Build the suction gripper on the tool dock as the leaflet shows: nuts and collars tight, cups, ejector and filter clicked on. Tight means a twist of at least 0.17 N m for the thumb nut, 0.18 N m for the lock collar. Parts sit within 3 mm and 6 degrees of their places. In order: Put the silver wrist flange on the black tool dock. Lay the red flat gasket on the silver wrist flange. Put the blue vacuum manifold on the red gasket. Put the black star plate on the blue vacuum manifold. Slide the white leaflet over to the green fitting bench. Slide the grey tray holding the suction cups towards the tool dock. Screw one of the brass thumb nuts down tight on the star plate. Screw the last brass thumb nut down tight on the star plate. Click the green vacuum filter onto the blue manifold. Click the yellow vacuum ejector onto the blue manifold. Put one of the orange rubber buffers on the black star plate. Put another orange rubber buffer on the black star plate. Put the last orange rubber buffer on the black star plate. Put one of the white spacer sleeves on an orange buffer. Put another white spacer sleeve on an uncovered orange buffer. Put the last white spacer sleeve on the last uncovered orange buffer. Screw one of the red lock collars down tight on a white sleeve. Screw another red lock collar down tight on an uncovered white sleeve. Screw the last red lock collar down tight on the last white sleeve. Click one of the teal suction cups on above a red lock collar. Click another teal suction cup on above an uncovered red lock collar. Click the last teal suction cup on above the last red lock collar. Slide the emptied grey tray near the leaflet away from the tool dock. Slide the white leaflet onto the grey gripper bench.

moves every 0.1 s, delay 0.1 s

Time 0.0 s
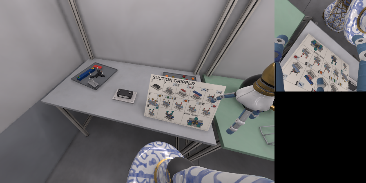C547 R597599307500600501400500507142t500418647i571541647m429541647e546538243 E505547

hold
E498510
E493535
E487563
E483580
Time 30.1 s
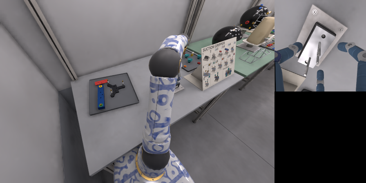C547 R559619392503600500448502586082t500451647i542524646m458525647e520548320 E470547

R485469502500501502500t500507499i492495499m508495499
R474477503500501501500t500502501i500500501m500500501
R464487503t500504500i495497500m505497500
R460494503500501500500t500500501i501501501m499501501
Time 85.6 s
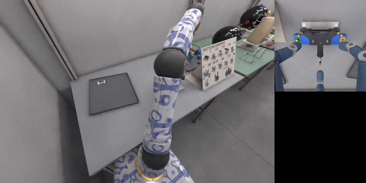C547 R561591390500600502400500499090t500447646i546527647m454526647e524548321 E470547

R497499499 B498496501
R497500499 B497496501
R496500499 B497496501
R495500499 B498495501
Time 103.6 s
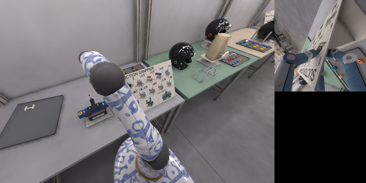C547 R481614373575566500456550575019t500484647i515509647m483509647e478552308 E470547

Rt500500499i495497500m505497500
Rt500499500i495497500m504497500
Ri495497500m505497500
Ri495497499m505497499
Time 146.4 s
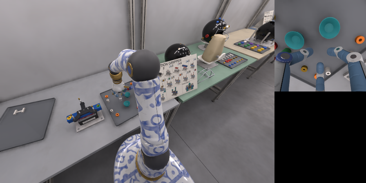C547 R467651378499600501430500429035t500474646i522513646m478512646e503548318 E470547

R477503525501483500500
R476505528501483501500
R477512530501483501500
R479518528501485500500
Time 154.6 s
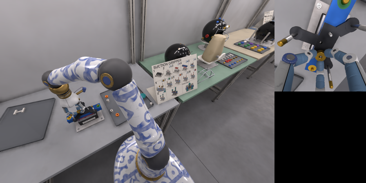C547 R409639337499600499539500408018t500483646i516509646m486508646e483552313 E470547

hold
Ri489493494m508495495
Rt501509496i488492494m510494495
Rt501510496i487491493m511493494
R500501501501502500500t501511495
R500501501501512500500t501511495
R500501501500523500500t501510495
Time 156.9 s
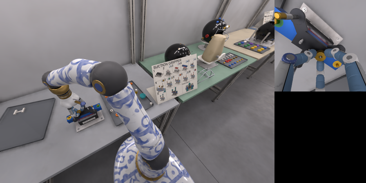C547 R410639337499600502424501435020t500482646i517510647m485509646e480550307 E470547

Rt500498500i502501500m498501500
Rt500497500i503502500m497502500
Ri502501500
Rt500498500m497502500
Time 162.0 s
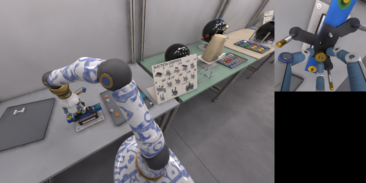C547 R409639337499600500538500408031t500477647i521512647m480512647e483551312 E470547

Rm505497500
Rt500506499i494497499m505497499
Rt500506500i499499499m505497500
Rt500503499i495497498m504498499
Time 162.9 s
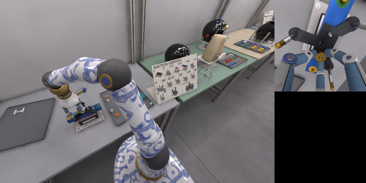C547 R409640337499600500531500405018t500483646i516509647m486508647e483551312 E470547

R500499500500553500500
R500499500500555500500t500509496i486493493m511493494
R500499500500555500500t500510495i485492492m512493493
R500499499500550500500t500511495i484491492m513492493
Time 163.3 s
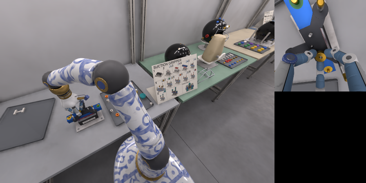C547 R410640337499600501445500416018t500483646i516509647m486508646e481550308 E470547

R500499499500531500500m513493493
R500499500500511500500i485492492
Rt500509496i487493494m511494495
Rt500508497i489494495m509495496
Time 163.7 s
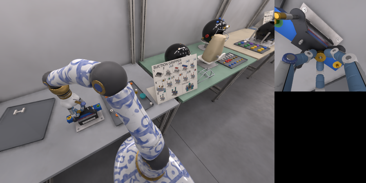C547 R410640337500600501424500435018t500483647i516509647m486508647e480550306 E470547

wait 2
Rt500504498i494497497m505498497
R500500500500498500500t500500499i499500500m501500500
R500500500500496500500t500499500i501500500m499501500
R500501500500492500500t500499500i501501500m499501500
R500501500500474500500t500498500i502501500m498501500
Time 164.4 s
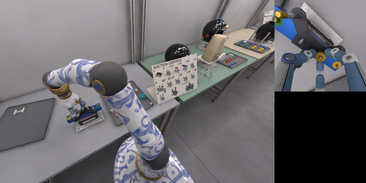C547 R410640337500600501426500432021t500481647i517510648m485508647e480550307 E470547

R500500500500455500500t500497500i503501500m498501500
R501500501500447501500t500496500i504502500m497502500
R501500500500445501500t500498500i504502500
R500500500500444500500
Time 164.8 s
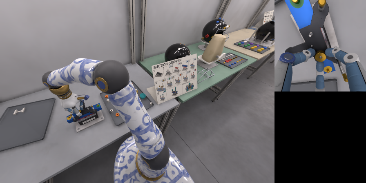C547 R409640337499600500475500403026t500478647i519511647m483509647e482551309 E470547

R500500500500448500500t500504500i497498500m503498500
R500500500500468500500t500506500i495497500m505497500
R500500500500489500500
R500500500500499500500t500506500i494497500m505497500
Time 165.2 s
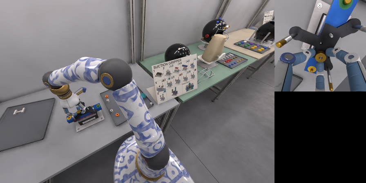C547 R409640337499600499543500409024t500480647i518511647m483509647e483552313 E470547

R500500500500506500500t500502499i497498499m503499499
R500501500500525500500t500505497i492495496m508496496
R500501500500545500500t500509495i487493493m513493493
R500500500500554500500t500512494i484493491m514491491
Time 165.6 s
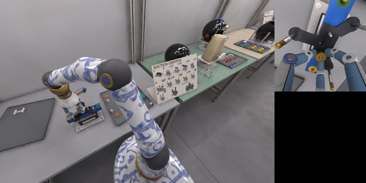C547 R409640337499600500519500402019t500483647i517509647m486509647e483551311 E470547

R500500500500555500500i485493492m513491492
R500500500500556500500
R500499500500551500500t500508497i489495495m510494495
R500499499500533500500t500503499i496498499m503498499
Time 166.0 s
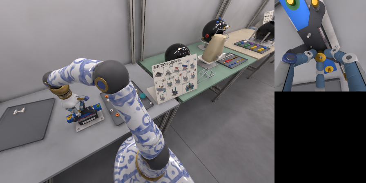C547 R410640337499600501449500414018t500483646i516509646m486508646e481550308 E470547

R500499499500513500500t500499500i501500500m500501500
R500500500500501500500t500499500i501501500m499501500
R500500500500492500500t500499499i502501499m499501499
R500500500500474500500t500498500i502502500m498501500
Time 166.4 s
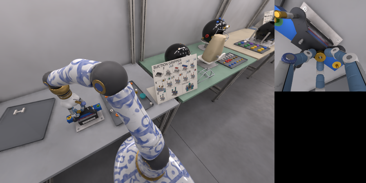C547 R410640337499600501426500432021t500481647i517509647m485509647e481550307 E470547

R500500500500455500500t500497500i503502500m497502500e501501504
R500500500500446500500t500497500
R500500500500445500500i501501500m497502500
R500500500500446500500
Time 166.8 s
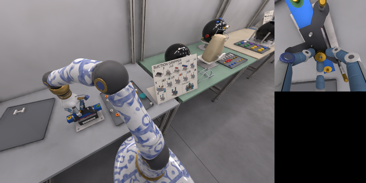C547 R409640337499600500476500403027t500478647i520511647m483510647e481551309 E470547

R500500500500449500500t500503500i497499500m503498500
R500500500500467500500t500505500i495497500m504497500
Rt500505500m505497500
Rt500505500i498499500m505497500
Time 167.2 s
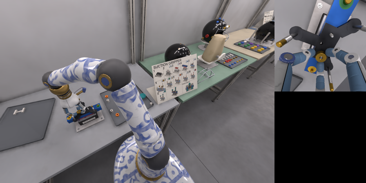C547 R409640337499600499543500410024t500480647i518511647m483510647e483552312 E470547

R500500500500506501500t500505500i500500499m501500499
R500500500500526500500t500503499i495497498m505498498
R501500500500545500500t500506497i489494495m509494495
R501500499500553500500t500509494i484491492m514491492
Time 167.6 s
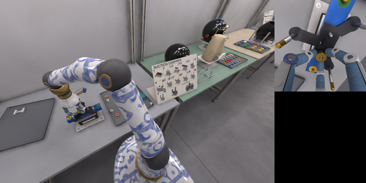C547 R409640337499600500528500404021t500483647i518510647m485509647e482551311 E470547

R500499499500554500500t500510495i484492492
R500499500500555500500t500511495m513493493
R500499500500552500500t500508496i489494495m510495495
R500499499500534500500t500503499i496498499m503498499
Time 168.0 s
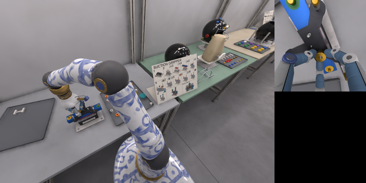C547 R410640337499600501449500414018t500483646i516509646m486507646e481550307 E470547

R500499499500513500500t500499500i501500500m499500500
R500500499500501500500t500499500i501501500m499501500
R500500500500492500500t500499500i502501500m499501500
R500500500500473500500t500498500i502502500m498502500
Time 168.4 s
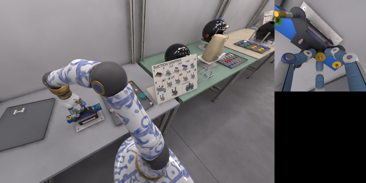C547 R410640337499600501426500433021t500481647i517509647m484507647e480550306 E470547

R500500500500455500500t500497500i503502500m497502500
R500500500500447500500i502501500
R500500500500445500500i501500500
R500500500500445500500m499501500
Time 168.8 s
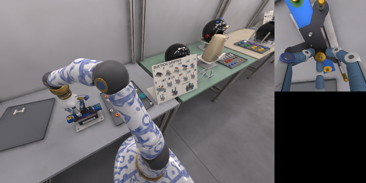C547 R409640337499600500475500403027t500478647i520511647m482509647e482551309 E470547

R500500500500449500500t500504500i497499500m503499500
R501500500500468500500t500506500i495498500m505498500
R501500500500488500500i495498500
R500500500500499500500t500506500i495497500m505498500
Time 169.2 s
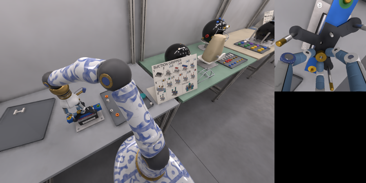C547 R409640337499600499543500409023t500481647i518510647m484509647e483552313 E470547

R500500500500506500500t500503498i497498498m504498498
R500500500500525500500t500507496i491495495m508495495
R500501500500545500500t500511494i486492492m513492492
R500500500500554500500i485492492m513492492
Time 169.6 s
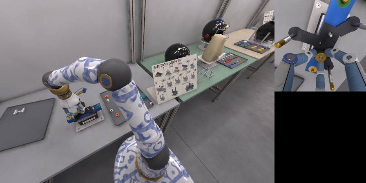C547 R409640337499600500529500404019t500483647i517509647m486509647e483551312 E470547

R500499500500555500500
R500499500500555500500i486493493
R500499500500551500500
R500499500500532500500
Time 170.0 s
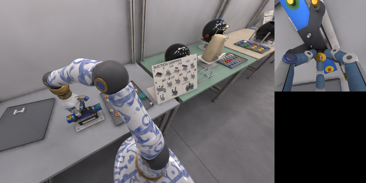C547 R410640337499600501441500419018t500483646i516509646m486508646e481550307 E470547

hold
hold
R500499499500500500500
hold
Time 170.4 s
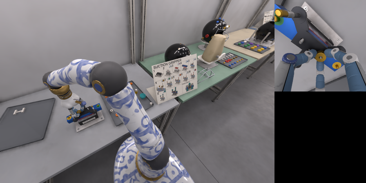C547 R410640337499600501427500432018t500483646i516509646m486508646e480550306 E470547

hold
R499499500500501500500t500508497i490494495m509494496
R499499500500502500500t500503499i496498499m503498499
R500499500500500500500t500499500i500501500m499500500
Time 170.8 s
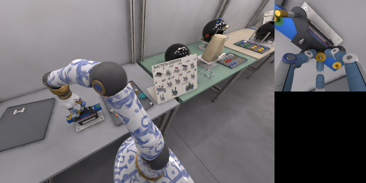C547 R410640337500600501427500432018t500483647i516509646m486508646e480550306 E470547

R500499500500493500500i501501500m499501500
R500499500500474500500t500499499i501501499m498501499
R500500500500455500500t500498499i502501499m498502499
R500500500500447500500t500498500i502501500
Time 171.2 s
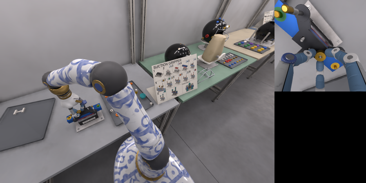C547 R410640337499600501447501416022t500481647i518510647m484508646e481550308 E470547

R500500500500445500500t500498500i502501500m498501500
R500500500500444501500i501500500m498501501
R501500500500448500500t500503500i498499500m500500501
R501500500500467500500t500505500i496498500m503499501
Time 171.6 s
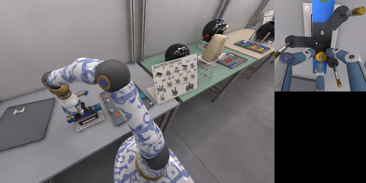C547 R409640337498600500526501403027t500479646i520511646m482510646e483551312 E470547

hold
Rt500505500i496498500m504498500
R499500500500506500500t500501500i499499500m501499500
R499500500500525500500t500504498i494497497m506497497
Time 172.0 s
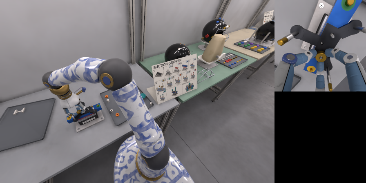C547 R409640337498600500544500410021t500483647i517510647m484509647e483552313 E470547

R500500500500545500500t500508496i489493494m511493494
R501500500500554500500t500511495i484492492m514491492
R500500499500554500500m512492493
R500500499500555500500i485494493
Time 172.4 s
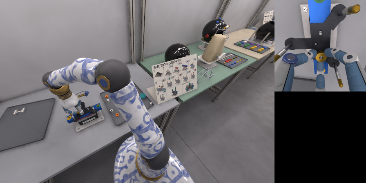C547 R409640337499600501478500402018t500484646i517509646m486508646e482551309 E470547

R500499500500552500500t500508496i489495495m509495495
R500499499500533500500t500503499i496498499m503499499
R499499499500513500500t500499500i501500500m500501500
R500500499500501500500t500499500i501501500m499501500
